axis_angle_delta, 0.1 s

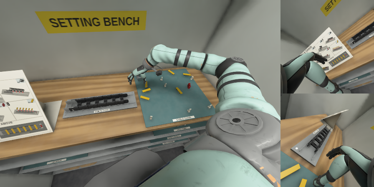R 487 -253 95, -1 -1 -100, 44 90 -1, 70, tips 13 -2 105, 17 81 106, 4 81 105. L 323 339 265, -1 0 -100, -100 -1 1, 81, tips 13 10 103, 18 -89 104, 3 -90 105. Base. Head -29 47. Camera 107 -39 541, 53 -33 -78, -48 -87 4

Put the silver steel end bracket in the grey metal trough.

right position: 2.1 -1.5 0.0; rotation: 0.01 -0.03 -1.00 19.0; thumb: 0.0 -0.1 0.0; index: 0.0 0.0 0.0; middle: 0.0 0.0 0.0
left position: 0.0 0.0 0.0
base: 0.0 0.0 0.0
